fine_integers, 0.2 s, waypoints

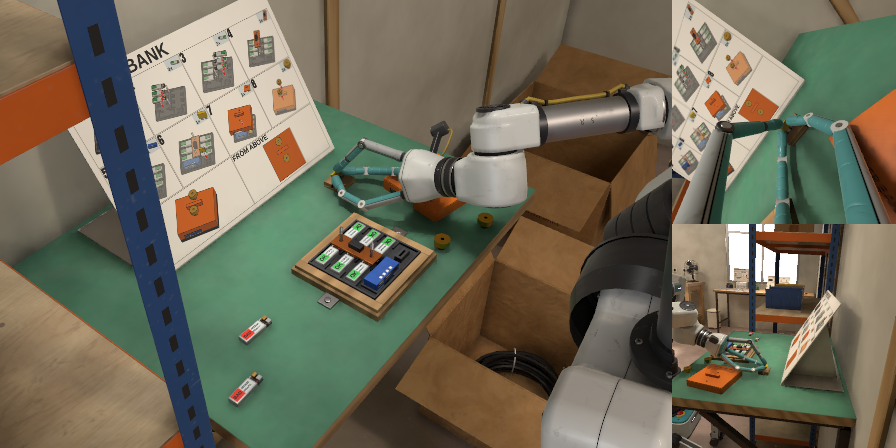R 583 -357 878, 93 -5 -37, -37 -4 -93, 9, tips 0 -8 197, 12 4 198, -12 4 198. Camera 94 429 1582, 40 -63 -66, -85 -53 -1
58338,-35721,87816,-15012,14941,-10760,943,0,-841,19710,1181,364,19816,-1198,380,19791

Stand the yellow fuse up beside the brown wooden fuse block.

58228,-35729,87778,-15015,14938,-10755,0,0,-844,19713,459,244,19597,-534,272,19603
